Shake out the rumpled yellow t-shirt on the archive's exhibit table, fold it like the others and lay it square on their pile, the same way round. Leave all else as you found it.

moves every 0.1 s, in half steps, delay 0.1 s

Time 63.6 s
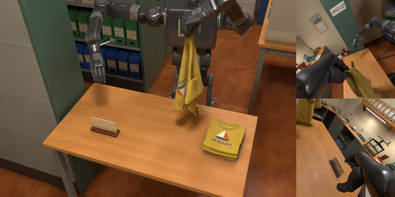C540 R425755600504598483522483404073t515503624i521591626m504591626r488591622l473593608e420701708 L535668555490598519598513485000t516458624i522446627m504453625r488453622l472451609e598674586

hold
hold
hold
hold
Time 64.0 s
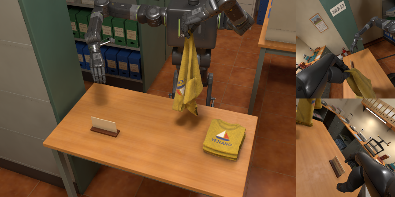C540 R425755600504598483522483404073t515503624i521591626m504591626r488591622l473593608e420701708 L535668555490598519598513485000t516458624i522446627m504453625r488453622l472451609e598674586

hold
hold
hold
hold
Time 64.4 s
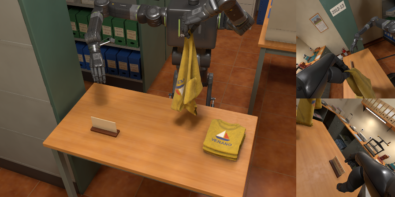C540 R425755600504598483522483404073t515503624i521591626m504591626r488591622l473593608e420701708 L535668555490598519598513485000t516458624i522446627m504453625r488453622l472451609e598674586

hold
hold
hold
hold
